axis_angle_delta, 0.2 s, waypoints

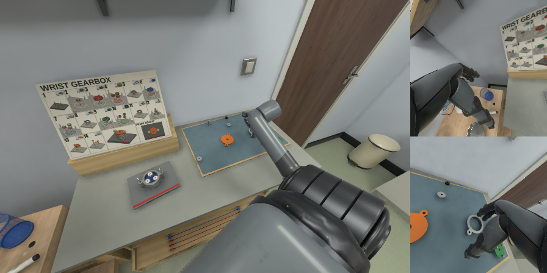R 394 -614 89, 0 -2 -100, 56 -83 2, 83, tips 17 -3 124, 28 97 125, 6 96 125, -13 40 67. L 480 218 432, 0 0 -100, -92 -40 0, 96, tips 17 13 122, 29 -106 123, 6 -107 125, -18 -107 121. Base. Head -38 45. Camera 114 -51 602, 55 -44 -71, -62 -78 0

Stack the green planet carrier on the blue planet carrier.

right position: -3.7 -4.0 -0.6; rotation: -0.11 0.09 -0.99 3.5; gripper: 8.4; thumb: 0.0 0.0 0.0; index: 0.0 -0.1 0.0; middle: 0.0 0.0 0.0; ring: 0.0 0.0 0.0
left position: 0.0 0.0 -0.1; rotation: 0.02 -0.06 -1.00 1.0
base: 0.0 0.0 0.0
